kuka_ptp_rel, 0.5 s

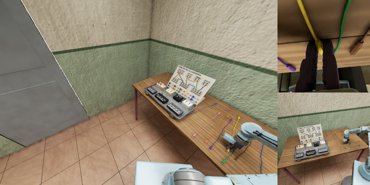R joints 92 73 58 92 147 -90 56, 302 -438 15, -24 24 -94, -71 -71 0, 9. Torso joints 584. Base. Camera 25 190 741, 76 5 -65, 6 -100 0

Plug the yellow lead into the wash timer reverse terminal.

PTP_REL {A1 0.60, A2 -2.66, A3 1.75, A4 0.26, A5 2.92, A6 -2.32, A7 0.36}
GRIP(0.0)
